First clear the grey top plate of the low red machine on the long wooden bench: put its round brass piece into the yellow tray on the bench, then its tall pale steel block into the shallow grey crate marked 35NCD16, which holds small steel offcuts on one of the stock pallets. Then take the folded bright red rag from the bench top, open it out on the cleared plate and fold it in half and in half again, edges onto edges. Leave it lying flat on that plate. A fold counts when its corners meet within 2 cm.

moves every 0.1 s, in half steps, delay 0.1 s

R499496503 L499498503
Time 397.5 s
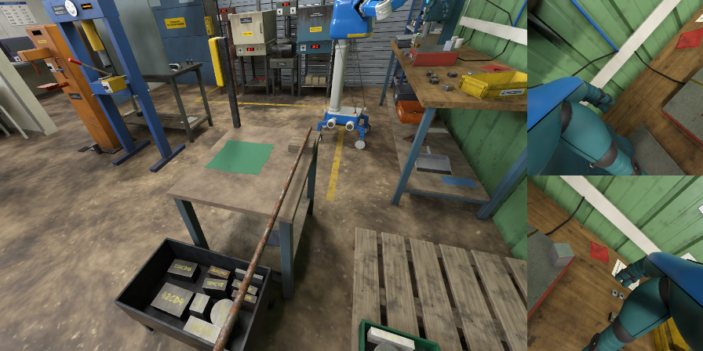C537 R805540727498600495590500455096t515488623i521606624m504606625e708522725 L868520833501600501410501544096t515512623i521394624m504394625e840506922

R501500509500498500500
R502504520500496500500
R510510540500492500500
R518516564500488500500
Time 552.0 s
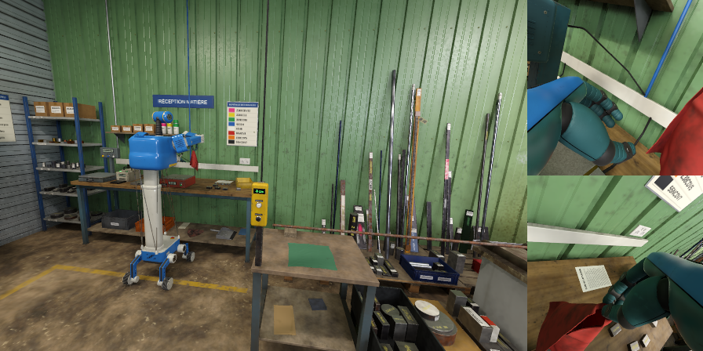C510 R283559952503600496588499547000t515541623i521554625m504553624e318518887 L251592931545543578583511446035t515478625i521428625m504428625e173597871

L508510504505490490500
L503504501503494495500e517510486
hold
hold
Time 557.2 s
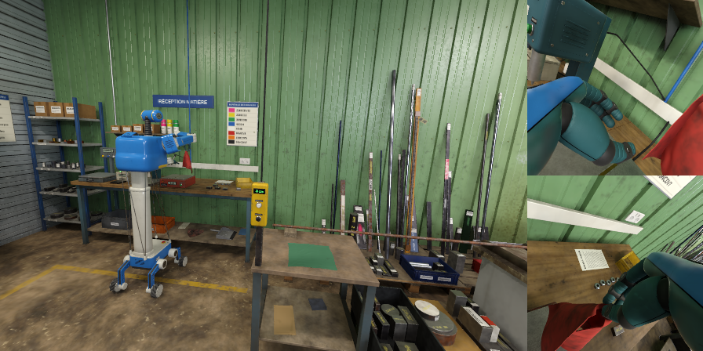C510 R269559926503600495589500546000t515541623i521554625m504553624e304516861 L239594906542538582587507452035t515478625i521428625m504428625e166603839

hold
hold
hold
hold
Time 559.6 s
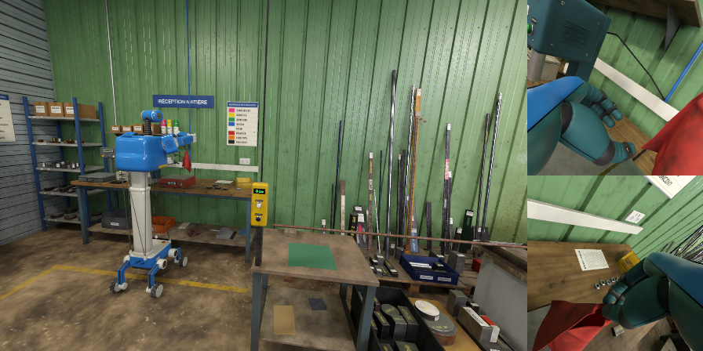C510 R269559926503600495589500546000t515541623i521554625m504553624e304516861 L239594906542538582587507452035t515478625i521428625m504428625e166603839

hold
hold
hold
hold
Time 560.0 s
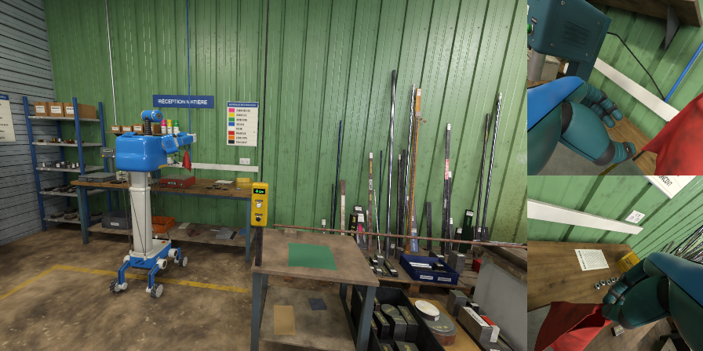C510 R269559926503600495589500546000t515541623i521554625m504553624e304516861 L239594906542538582587507452035t515478625i521428625m504428625e166603839

hold
hold
hold
hold
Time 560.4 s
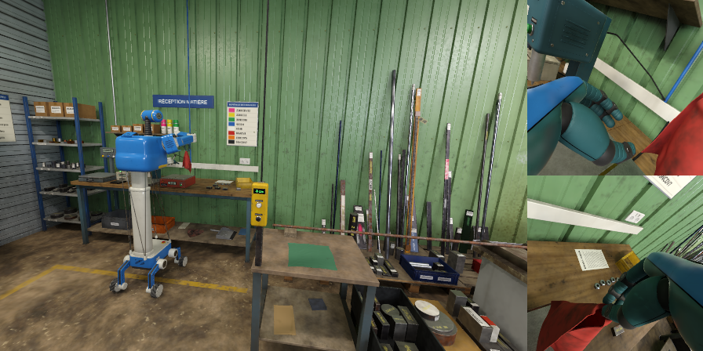C510 R269559926503600495589500546000t515541623i521554625m504553624e304516861 L239594906542538582587507452035t515478625i521428625m504428625e166603839

hold
hold
hold
hold
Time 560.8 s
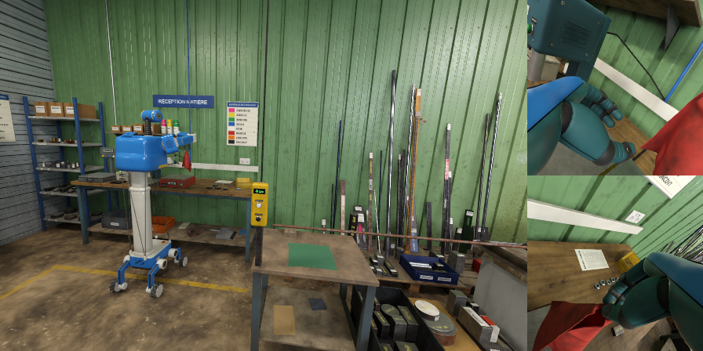C510 R269559926503600495589500546000t515541623i521554625m504553624e304516861 L239594906542538582587507452035t515478625i521428625m504428625e166603839

hold
hold
hold
hold
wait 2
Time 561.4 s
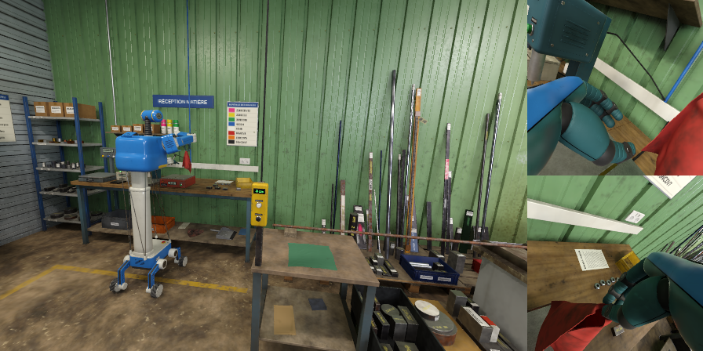C510 R269559926503600495589500546000t515541623i521554625m504553624e304516861 L239594906542538582587507452035t515478625i521428625m504428625e166603839

hold
hold
hold
hold
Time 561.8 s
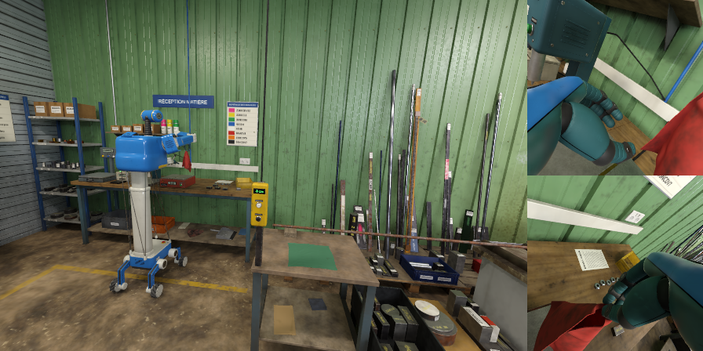C510 R269559926503600495589500546000t515541623i521554625m504553624e304516861 L239594906542538582587507452035t515478625i521428625m504428625e166603839

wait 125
L500500500t500497500i500501501m500502500
L502502506t500495500i500503501m500505500
L507504515t500495500i500504500
L511508520t500497499m500501499
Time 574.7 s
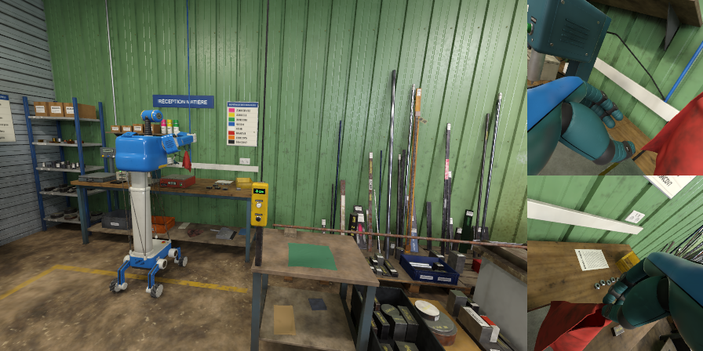C510 R269559926503600495589500546000t515541623i521554625m504553624e304516861 L240595906542538582587507452031t515476625i521429626m504430625e166602839

L511510522t501490498i500507498m500503499
L512512523t500497500i500503500m500501500
L512510523t500493498i500505499m500503500
L512510523t499505501i500498501m500500501
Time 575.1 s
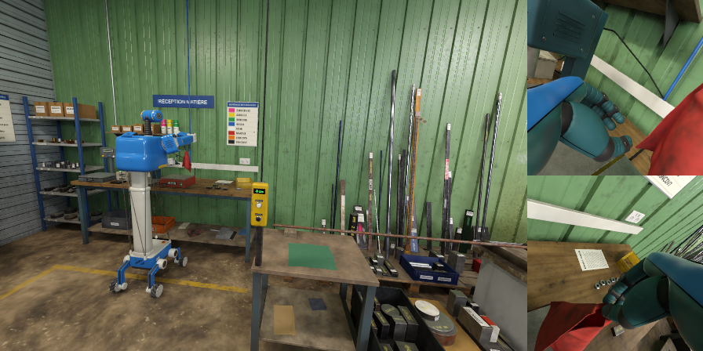C510 R269559926503600495589500546000t515541623i521554625m504553624e304516861 L242597911542538582587507452019t516468623i521435625m504434625e168602840

L512508523e513490515
L512510523
L512510525
L512510525
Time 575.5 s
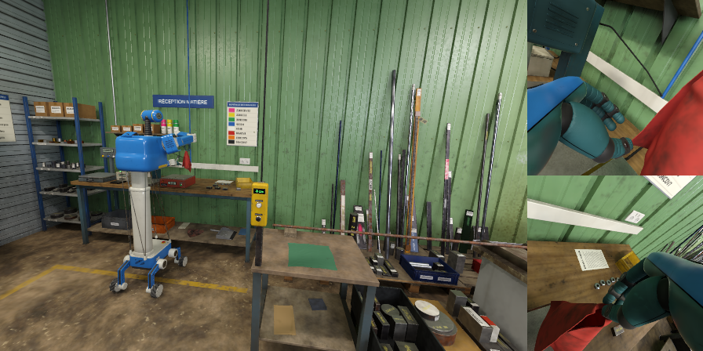C510 R269559926503600495589500546000t515541623i521554625m504553624e304516861 L244600916542538582587507452023t515472624i521434625m504434625e171600842

L512508523
L512510523
L512510523
L512508523
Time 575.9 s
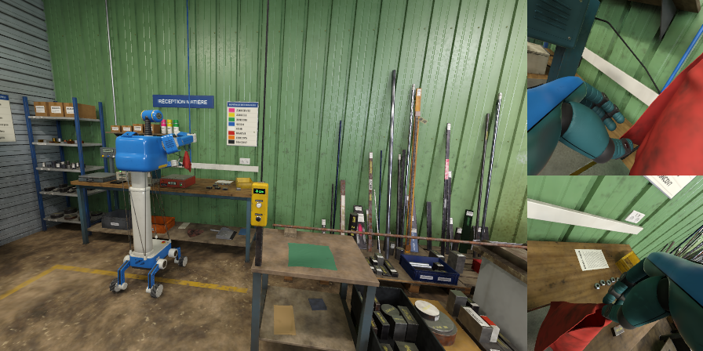C510 R269559926503600495589500546000t515541623i521554625m504553624e304516861 L247602922542538582587507452024t515473624i521434625m504434626e174599843

L507506517
L505502509
L501500502
hold
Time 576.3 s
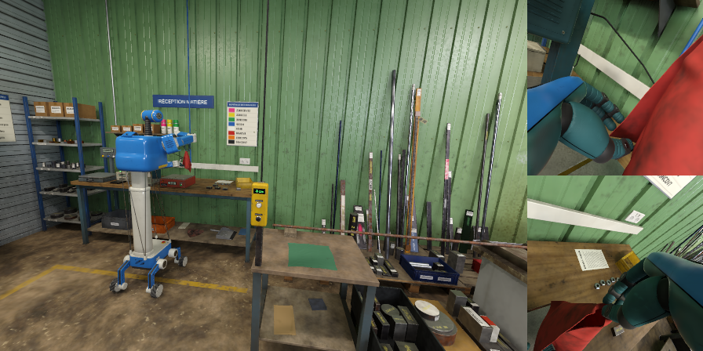C510 R269559926503600495589500546000t515541623i521554625m504553624e304516861 L249604926542538582587507452024t515473624i521434625m504434626e177598845

hold
L499496498
hold
L499496498
hold
L497496499
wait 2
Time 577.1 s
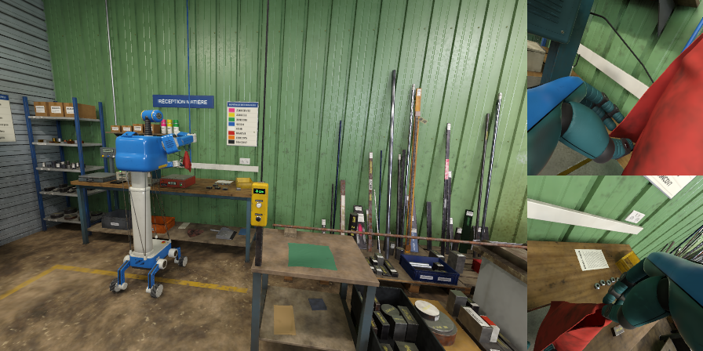C510 R269559926503600495589500546000t515541623i521554625m504553624e304516861 L249604926542538582587507452024t515473624i521434625m504434626e177598845

hold
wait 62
L499500498
L500502500e500496506
L500502500
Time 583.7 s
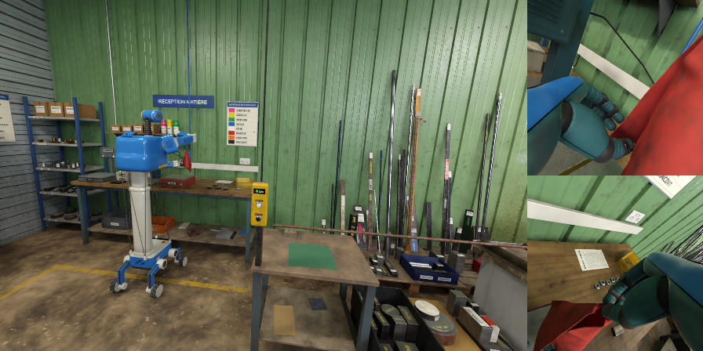C510 R269559926503600495589500546000t515541623i521554625m504553624e304516861 L249604927542538582587507452024t515473624i521434625m504434626e177598845

hold
L499498498
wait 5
Lt500494500i500505500m500506500
hold
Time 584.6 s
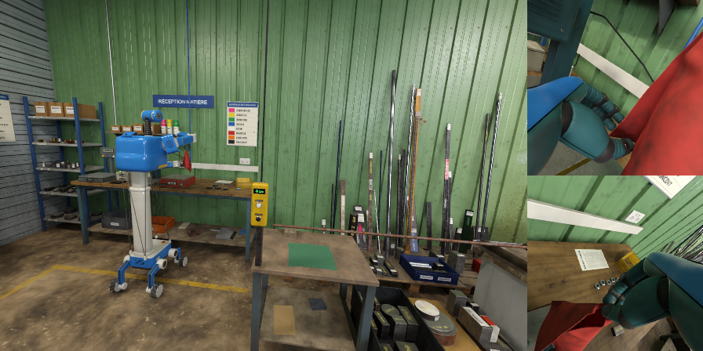C510 R269559926503600495589500546000t515541623i521554625m504553624e304516861 L249605927542538582587507452024t515473624i521434625m504434626e177598845

Li500506500m500506500
Lt500495500i500506500m500506500
Lt500496500i500506500m500506500
Lt500496500i500506500m500506500
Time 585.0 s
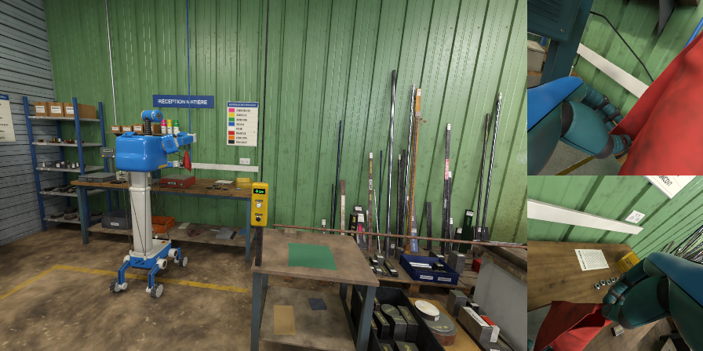C510 R269559926503600495589500546000t515541623i521554625m504553624e304516861 L249605927542538582587507452011t515466624i521440626m504441626e177598845

Lt500495500i500506500m500506500
Lt500495500i500506500
Lt500495500i500507499m500506500
Lt500494500i500506498m500505499
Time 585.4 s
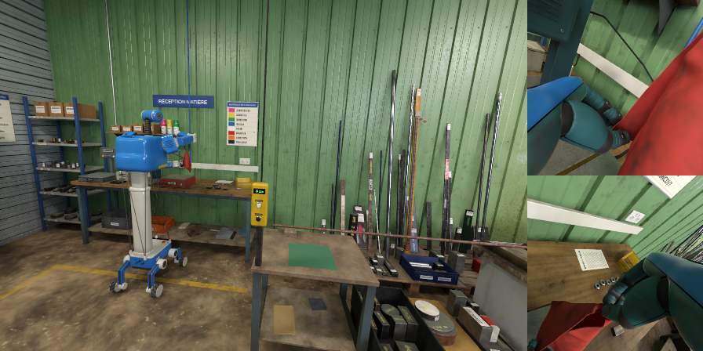C510 R269559926503600495589500546000t515541623i521554625m504553624e304516861 L249605927542538582587507452000t515461625i521447626m504448626e177598845

Lt500493499
Lt501493498i499505499
Lt501486495i499508497m501505498
Lt502481493i498512495m501507497
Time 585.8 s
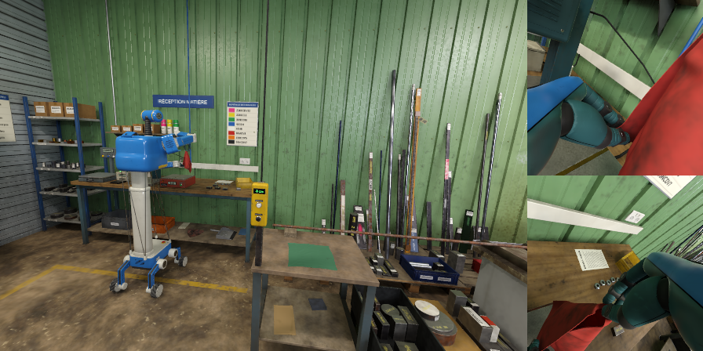C510 R269559926503600495589500546000t515541623i521554625m504553624e304516861 L249605927542538582587507452000t515461626i522450626m504451626e177598845

Lt502480492i498514494m501508496
hold
hold
hold
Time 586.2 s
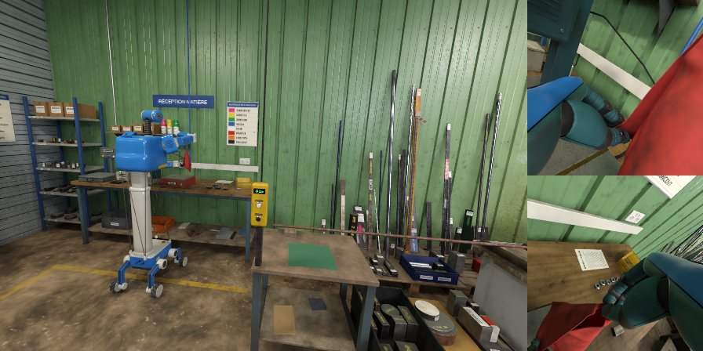C510 R269559926503600495589500546000t515541623i521554625m504553624e304516861 L249605927542538582587507452000t515460625i523450626m504453626e177598845

hold
hold
hold
hold
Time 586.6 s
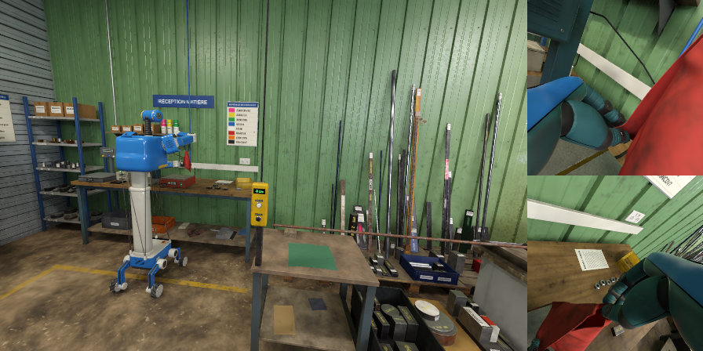C510 R269559926503600495589500546000t515541623i521554625m504553624e304516861 L249605927542538582587507452000t515460625i524451625m504453626e177598845

hold
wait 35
R499496496500498500500 L495496497499502503500
R499498496502496499500e503490497 L491494497
R498498494503494501500 L485490499498504507500
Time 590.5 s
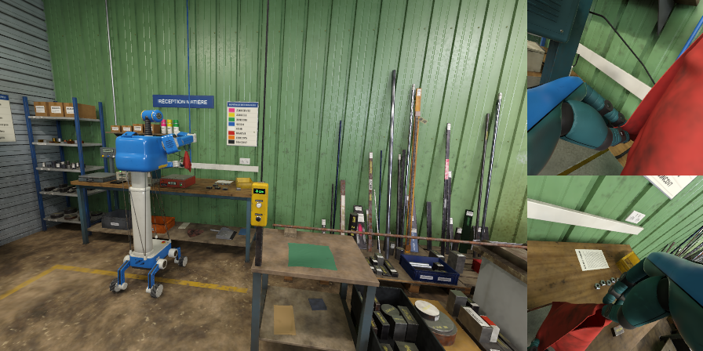C510 R269559926503600495588500547000t515541623i521554625m504553624e304516861 L249605927542539582587508451000t515460625i524451625m504453626e176598845

R498496492503492503500e515486493 L480484498495508512500
R499496490505488503500 L476480497494510515500
R499496490505486503500e522484489 L474478498492512515500
R496500489505486503500 L472480499493512517500
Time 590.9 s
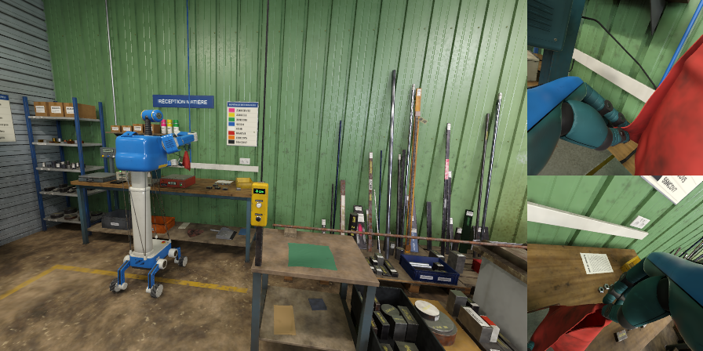C510 R269559925502600498585499553000t515541623i521554625m504553624e307514859 L245602927543545578583513446000t515460625i524451625m504453626e171597846

R497498490505486503500e520486489 L472478499493512517500
R499500490505486503500 L474478498493512517500
R499500492505486503500 L476476497493512517500
R499502492505486503500 L476478497493512517500
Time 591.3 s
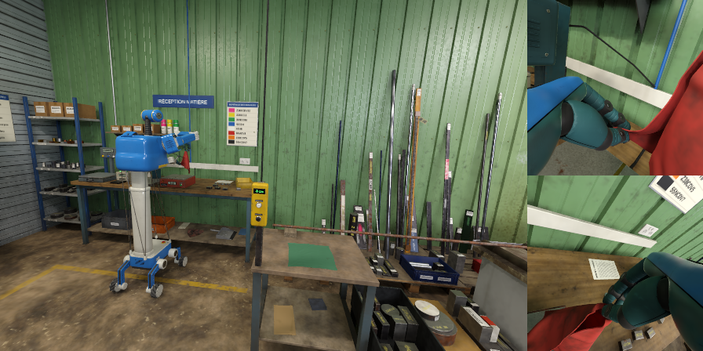C510 R269560925500600502579499561000t515541623i521554625m504553624e312511857 L240599927544554571576519438000t515460625i524451625m504453626e163594849

R499500492505486503500 L476478497493512517500t502481493
R499500490505486503500 L476480497493512517500
R499500490506486504500 L476480497493512517500e468476519
R499502490506486504500 L476480497493512517500
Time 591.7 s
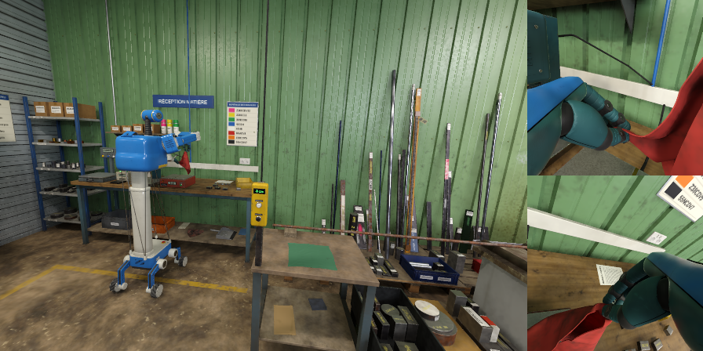C510 R269561924498600505573498569000t515541623i521554625m504553624e316512855 L235595927543563565568525431000t515460625i524451625m504453626e157591851

R499502492503486503500 L478482497493512517500
R499504492505486503500 L478482497493512517500
R499504492505486503500 L479482499493510517500
R499504490505486503500 L479480499493510517500
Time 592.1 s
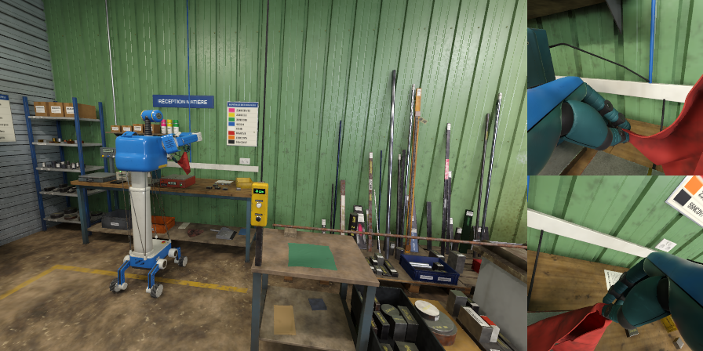C510 R269562923495600508566497575000t515541623i521554625m504553624e321513853 L230592927540571558559529425000t515460625i524451625m504453626e150586853

R499504492505486503500e520516491 L480480496493512517500
R499504492505486503500 L478480497491512518500
R499504492505486503500 L480480496491512518500
R499504490505486503500 L482480497493512517500
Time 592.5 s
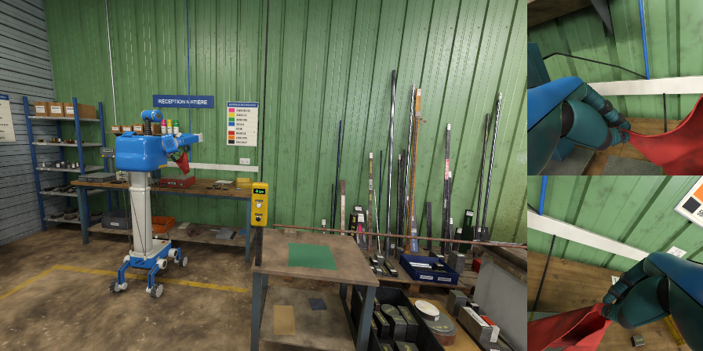C510 R269564923492599511558496581000t515541623i521554625m504553624e325515850 L226588926535579551549531419000t515460625i524451625m504453626e145581856

R499506490505486503500 L484482497493512517500
R499506492506486504500 L486480496493512517500
R499508492505486503500 L486478496493512517500e484464516
R499508492505486503500 L486480496493512517500
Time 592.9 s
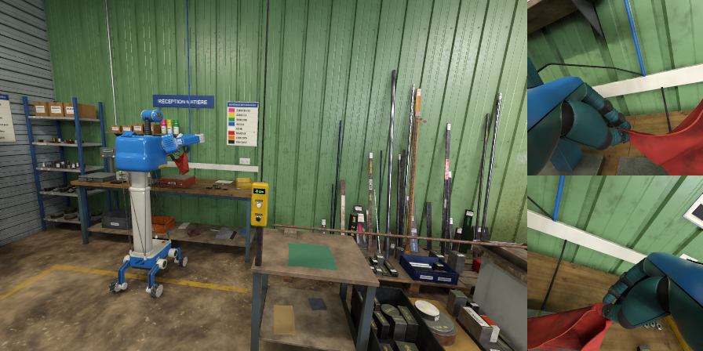C510 R269566922489598514550494587000t515541623i521554625m504553624e329516848 L223585926529585544538532413000t515459625i524451625m504453626e141576858

R499508492505486503500 L486478496493512517500
R499508492505486503500 L486480496493512517500
R499506492505486503500 L489478497493512517500
R499508492506486504500 L490480495491512518500
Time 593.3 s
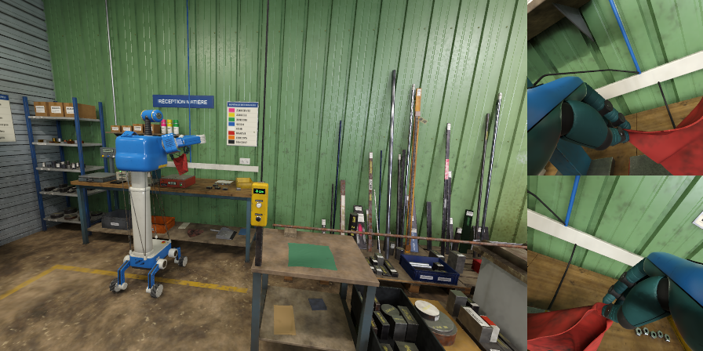C510 R268568922486598516541491591000t515541623i521554625m504553624e333518845 L220581926522590538527531409000t515459625i524451625m504453626e138569860

R501510491506486504500 L492480494493512517500
R501510489505484503500 L492482494493512517500
R499508490505486503500 L492480496493512517500
R499510492505486503500 L492480496491512518500
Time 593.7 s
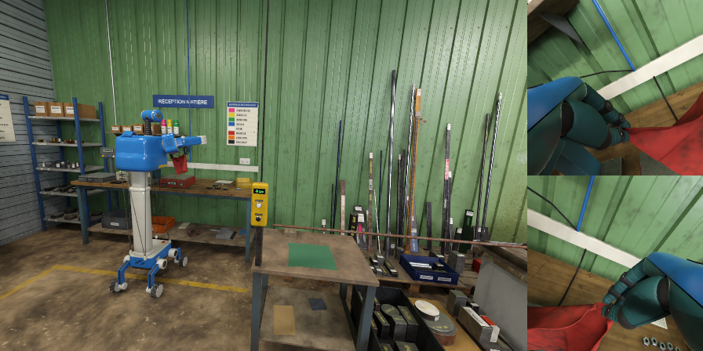C510 R268570921482597518531489594000t515541623i521554625m504553624e337520842 L218578925514594531515529406000t515459625i524451625m504453626e137564863

R499512492505486503500 L494480496493512517500
R499512492505486503500 L494482496493510517500
R499512492505486503500 L496482495493512517500
R499512492506486504500 L498482494493512517500
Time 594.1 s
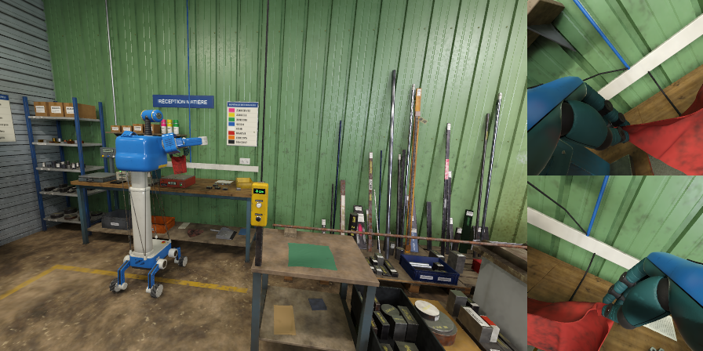C510 R268573920479596519522486596000t515541623i521554625m504553624e340522839 L217575925504597525504525403000t515459625i524451625m504453626e137559865

R499514492505486503500 L498484494493512517500
R498512492505486503500 L498484494493510517500
R498510492503488503500 L498486494494508515500
R501506496503492501500 L499490496497506509500
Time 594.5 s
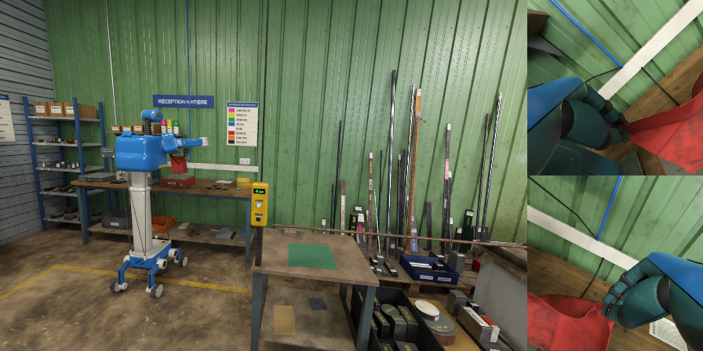C510 R267576920475595520513483598000t515541623i521554625m504553624e343525837 L217572924494598521494520402000t515459625i524451625m504453626e138554867

R501502496503496501500 L501494496497504505500
L499494496499502503500
hold
hold
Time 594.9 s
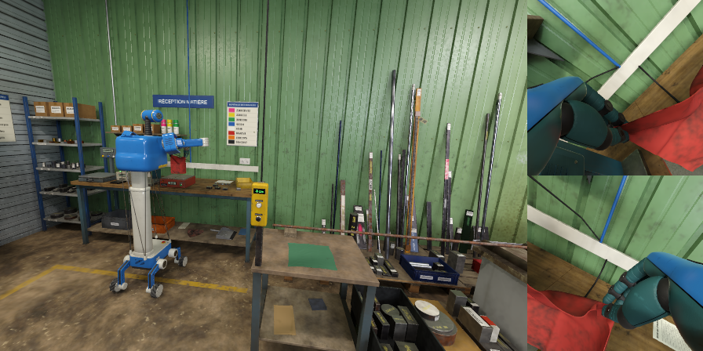C510 R267577920473594520511482598000t515541623i521554625m504553624e344526835 L217571924491598519491518402000t515459625i524451625m504453626e139552868

hold
L499498498
hold
hold
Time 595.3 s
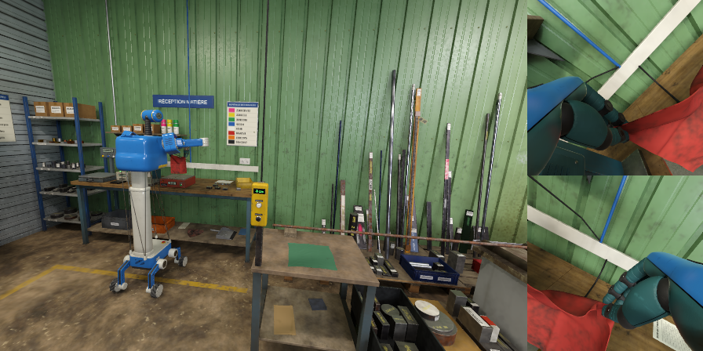C510 R267577920473594520511482598000t515541623i521554625m504553624e344526835 L217571924491598519491518402000t515459625i524451625m504453626e139552868

L499498496
hold
hold
L499498498m501506497
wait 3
